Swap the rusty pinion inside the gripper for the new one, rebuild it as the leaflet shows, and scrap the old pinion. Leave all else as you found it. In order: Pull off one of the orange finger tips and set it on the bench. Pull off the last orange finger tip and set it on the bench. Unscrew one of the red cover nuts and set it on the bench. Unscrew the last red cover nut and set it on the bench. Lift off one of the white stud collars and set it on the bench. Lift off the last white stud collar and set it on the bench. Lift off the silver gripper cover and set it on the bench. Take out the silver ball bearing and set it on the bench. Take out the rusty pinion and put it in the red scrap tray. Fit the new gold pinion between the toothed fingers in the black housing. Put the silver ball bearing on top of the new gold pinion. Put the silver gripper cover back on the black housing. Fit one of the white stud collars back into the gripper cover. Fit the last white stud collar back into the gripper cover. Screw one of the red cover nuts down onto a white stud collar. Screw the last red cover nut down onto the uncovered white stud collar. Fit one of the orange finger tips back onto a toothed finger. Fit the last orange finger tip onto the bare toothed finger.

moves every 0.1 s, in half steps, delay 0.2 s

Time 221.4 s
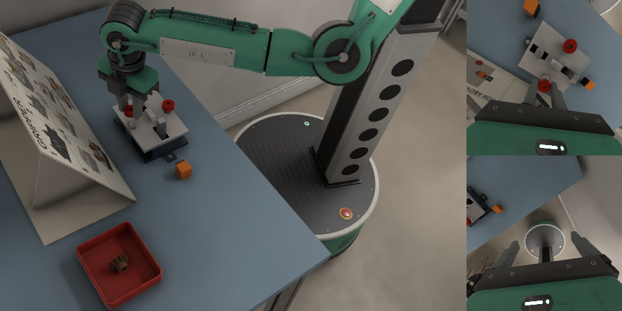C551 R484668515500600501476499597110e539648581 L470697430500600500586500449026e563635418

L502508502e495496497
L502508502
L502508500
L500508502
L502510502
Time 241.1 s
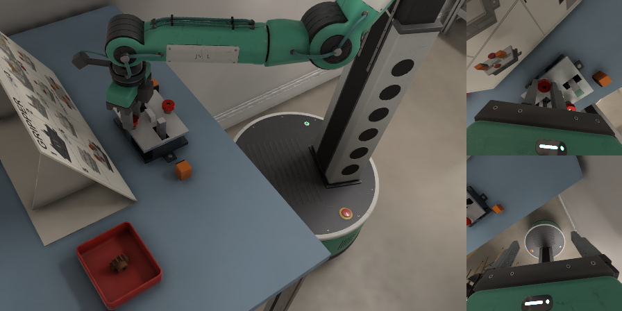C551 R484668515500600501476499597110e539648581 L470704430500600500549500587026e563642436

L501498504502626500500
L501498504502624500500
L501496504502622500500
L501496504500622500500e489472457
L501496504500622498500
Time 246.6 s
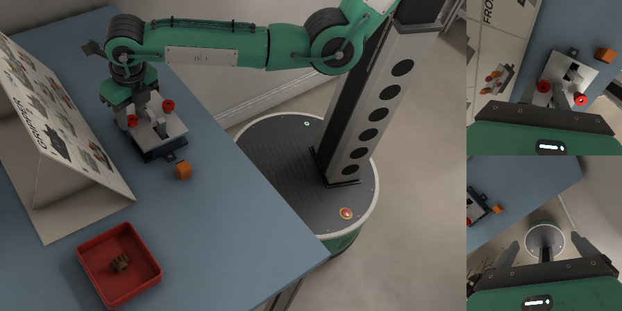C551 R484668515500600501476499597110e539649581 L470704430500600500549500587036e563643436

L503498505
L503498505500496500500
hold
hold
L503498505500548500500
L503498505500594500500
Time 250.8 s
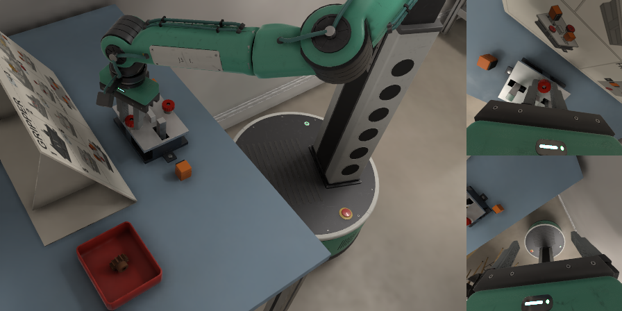C551 R484668515500600501476499597110e539648581 L470705430500600500414500550026e554618402

hold
hold
L500494500
L500478500
L504460499500498500500
L524448487500476500500
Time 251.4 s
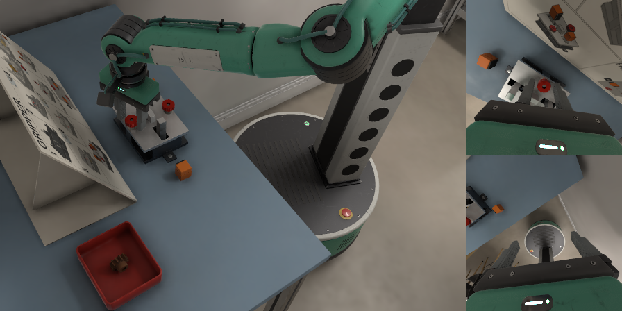C551 R484668515500600501476499597110e539648581 L470703430500600500413500550040e555618402

L547448472500450500500
L572466452500426500500
L583488446500412500500
L584512444500408500500
L579528447500412500500
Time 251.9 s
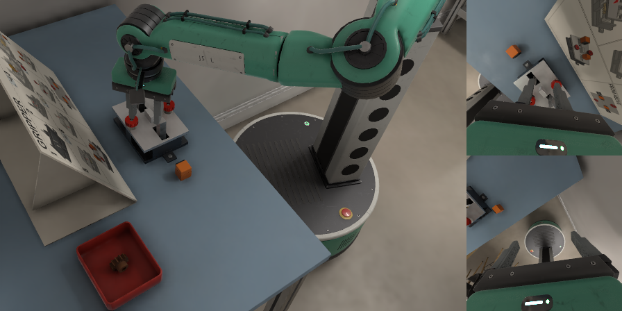C551 R484668515500600501476499597110e539648581 L483694421500600500400500504040e569617390

L568544455500424500500
L556552466500438500500
L538546478498460498500
L518532490498480498500
L506518499500492500500
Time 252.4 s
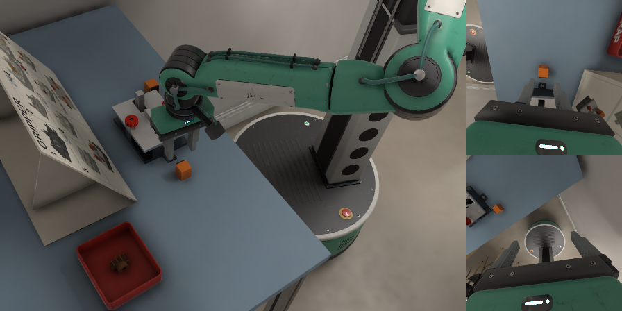C551 R484668515500600501476499597110e539648581 L499704410500600500417500445040e584620387

hold
hold
L502496502
hold
hold
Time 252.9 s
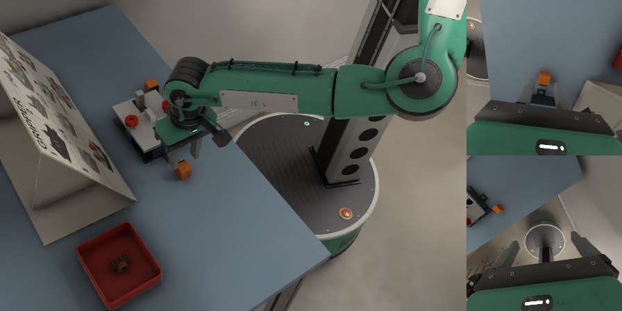C551 R484668515500600501476499597110e539648581 L499707409500600500419500442040e585621387

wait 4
L501496504
hold
hold
hold
L502512502500502500500
L502528502
L502538502500502500500
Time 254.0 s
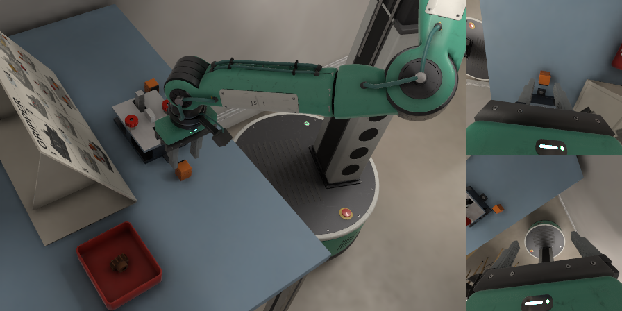C551 R484668515500600501476499597110e539648581 L499707409500600500419500442040e585621388

L500538502
L500532502
L500522502
hold
L502500502
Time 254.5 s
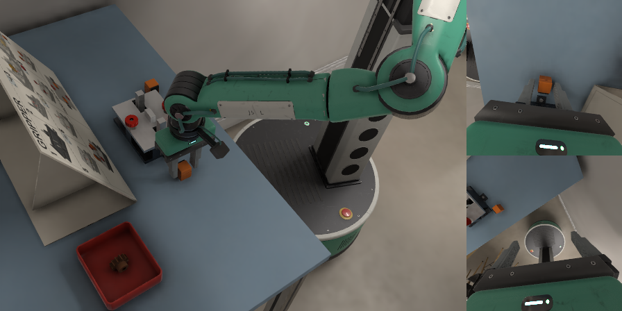C551 R484668515500600501476499597110e539648581 L499716409500600500418500443040e583625391

hold
L500498502500500500460
hold
hold
hold
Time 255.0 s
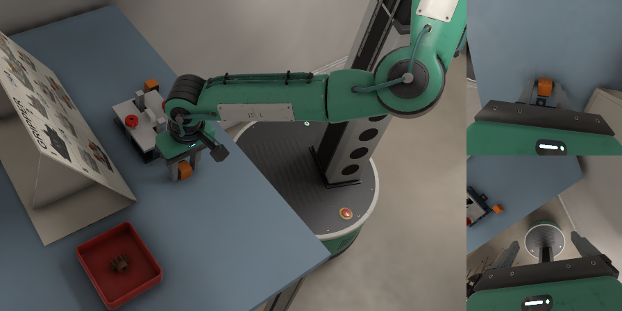C551 R484668515500600501476499597110e539648581 L499717409500600500418500443026e583625391

hold
hold
L501476504
L498452509
L488424519e492476479
L476408534
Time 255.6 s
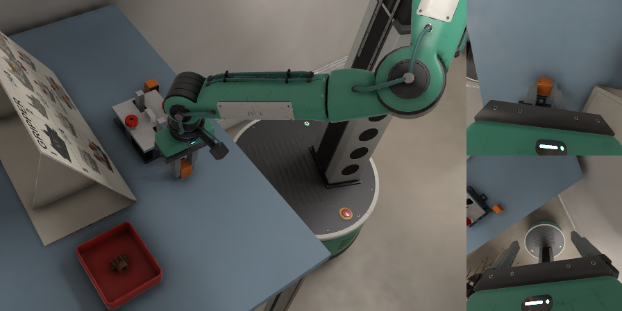C551 R484668514500600501476499597110e539648581 L499713410500600500418500443025e584624390

L466404550500498500500
L458412562
L455432567500498500500
L454450565500498500500
L467478550
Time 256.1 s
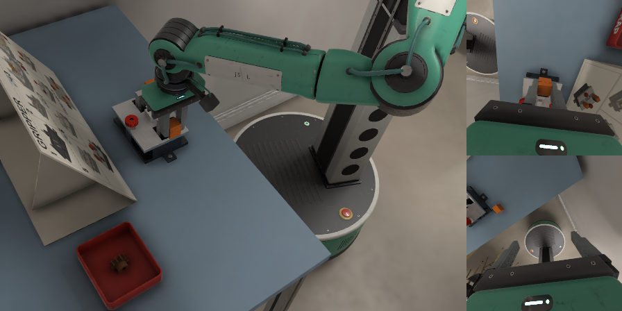C551 R484668515500600501476499597110e539649581 L490691422500600500418500442025e576620389

L482496530
L495502513
hold
hold
hold
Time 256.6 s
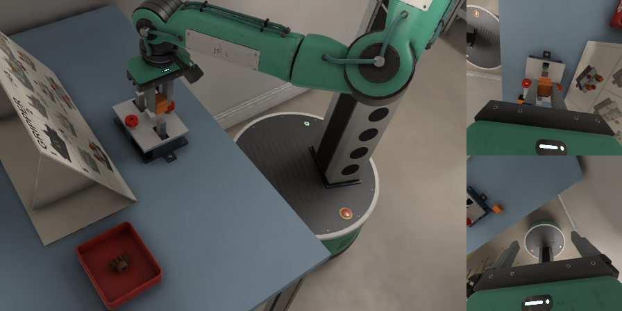C551 R484668515500600501476499597110e539649581 L485689429500600500419500442025e570621393

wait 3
L502500502
L504504499
L504508499
L505508497
L506508499
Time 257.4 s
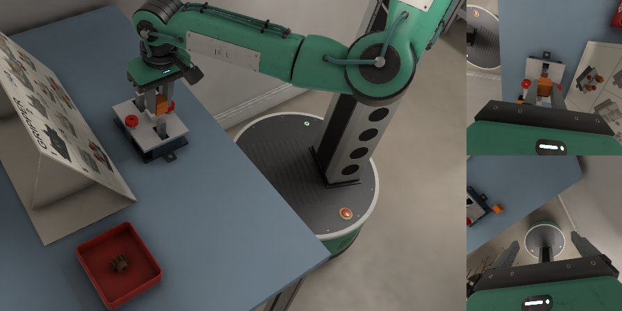C551 R484668515500600501476499597110e539649581 L485690429500600500419500442025e571621393

L505508497
L504508499
L504508499
L504508499
L504508499
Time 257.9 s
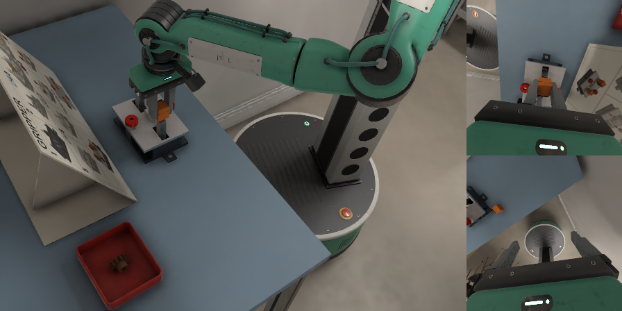C551 R484668515500600501476499597110e539649581 L486693428500600500419500442025e572622394

L504508499
L502508502
L500508502
L500510502
L502510502
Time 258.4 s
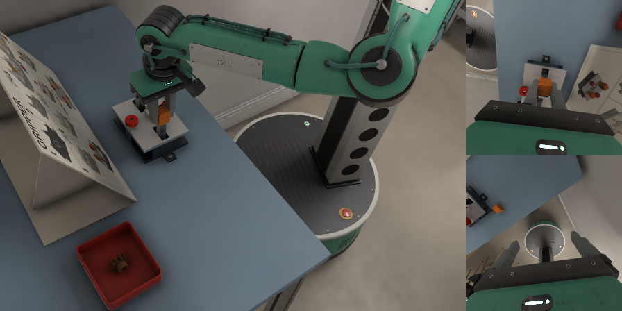C551 R484668515500600501476499597110e539649581 L486696427500600500419500442025e572623394

L502510502
L502510502
L502512502
L502514502
L502512502
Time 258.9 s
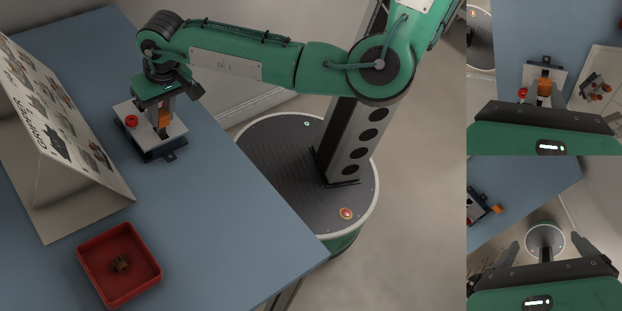C551 R484668515500600501476499597110e539649581 L486698427500600500419500442025e572624395

L502514502
L502518502
L502518502
L502514502500502500500
hold
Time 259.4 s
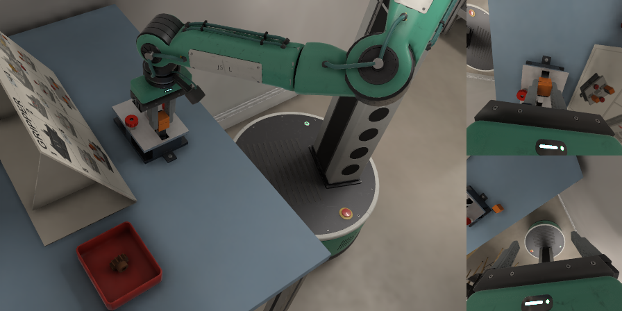C551 R484668515500600501476499597110e539648581 L486700427500600500419500442025e571624396

hold
L502502502
L502494502
hold
hold
L503494504
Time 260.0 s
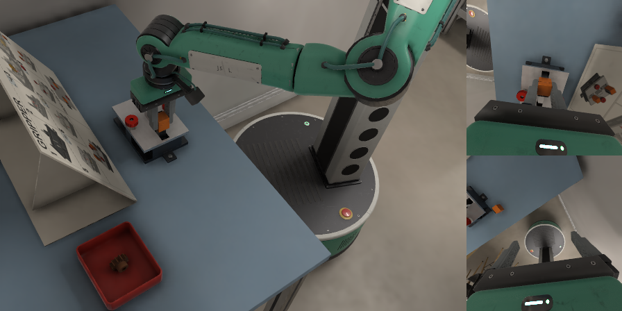C551 R483668515500600501476499597110e539649581 L486700427500600500418500442025e572624395

hold
hold
hold
L500498502
L500500502
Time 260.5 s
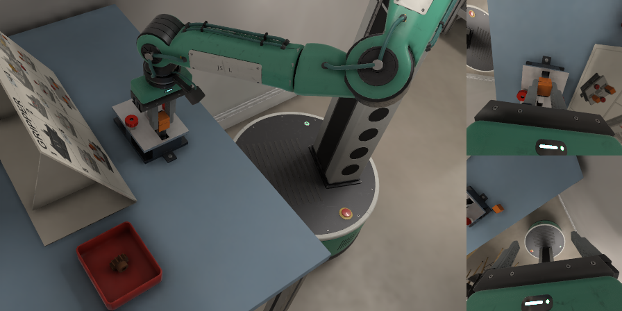C551 R484668515500600501476499597110e539649581 L486700427500600500418500442025e572624395

hold
L502500502500500500515
hold
hold
hold
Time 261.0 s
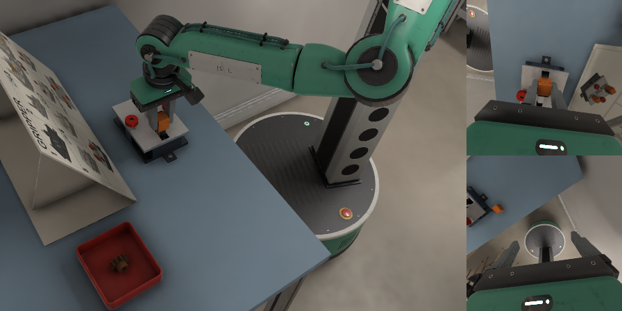C551 R484668515500600501476499597110e539649581 L486701427500600500418500442040e572624396

L503494504
L503476504
L500456508
L493448534
L485458566
L480480598
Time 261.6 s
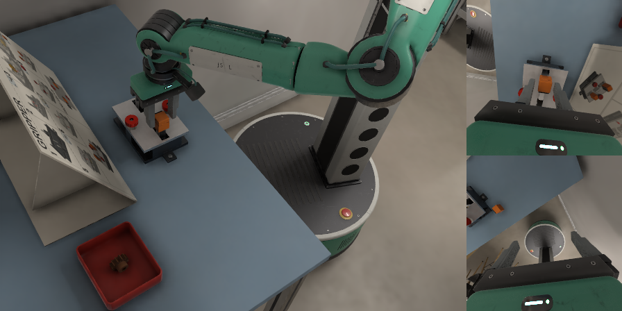C551 R484668515500600501476499597110e539649581 L486695428500600500418500442040e571623395

L475502614
L476524617
L478538609
L483550594
L487556574
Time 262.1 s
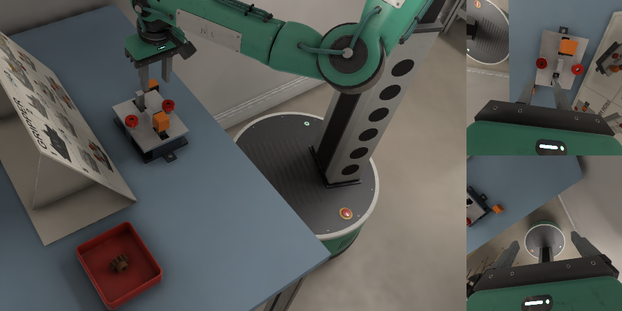C551 R484668515500600501476499597110e539649581 L480695454500600500418500442040e560629410

L493552546
L498538521
L501520506
hold
hold
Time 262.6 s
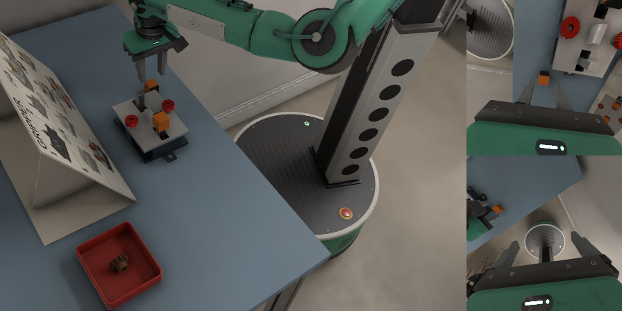C551 R484668515500600501476499597110e539649581 L478707468500600500418500442040e556633421

hold
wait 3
L502498498
hold
hold
hold
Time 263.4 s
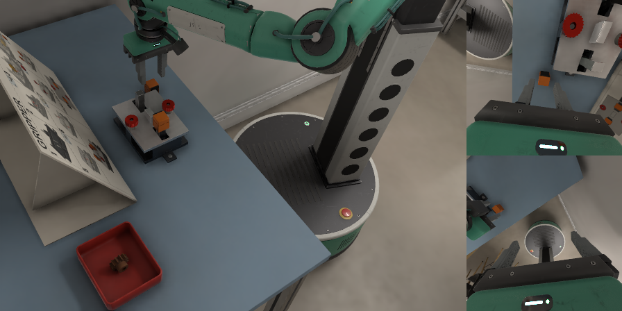C551 R484668515500600501476499597110e539649581 L478707467500600500418500442040e556633421

L502512502
L502526502498498500500
L502538502
L500536502500500500500
L502532502
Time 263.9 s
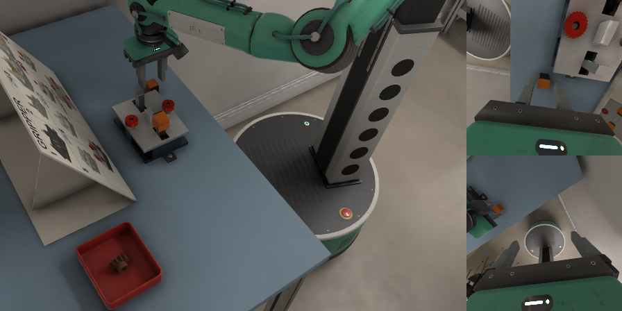C551 R484668515500600501476499597110e539649581 L478712467500600500419500442040e556634423

L502522500
hold
hold
hold
L502498502500500500460
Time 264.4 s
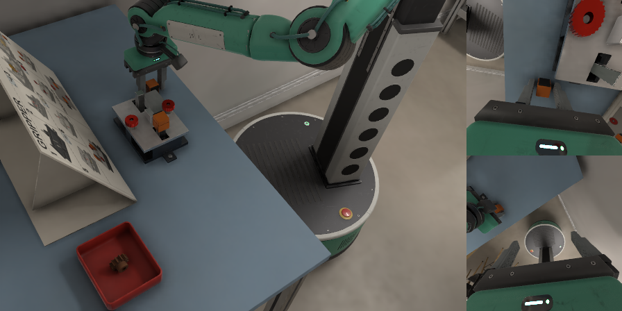C551 R484668515500600501476499597110e539649581 L478717467500600500419500442040e556635425

hold
hold
hold
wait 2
L502476502e494490489
L500454500
